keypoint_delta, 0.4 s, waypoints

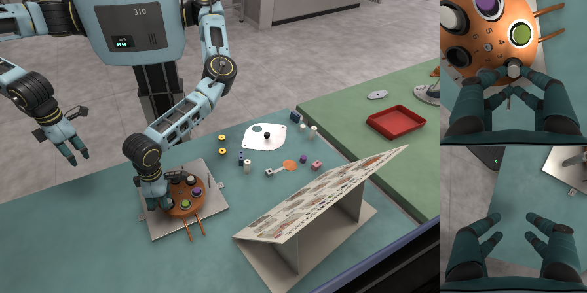R -447 526 487, 0 100 0, 74 0 -67, 38, tips 18 -27 131, 19 27 131, -19 28 131, -19 -27 131. L -193 630 384, 0 100 0, 10 0 -100, 16, tips 19 16 130, 19 -16 131, -19 -6 127, -19 7 127. Base. Camera 1555, -2 72 69, 100 3 0

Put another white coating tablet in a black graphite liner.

R500500500496500503503500497i500501500m500500500r500500500 L500502500501499494500499507t500504500i500496500m500496500r500504500 B500500500
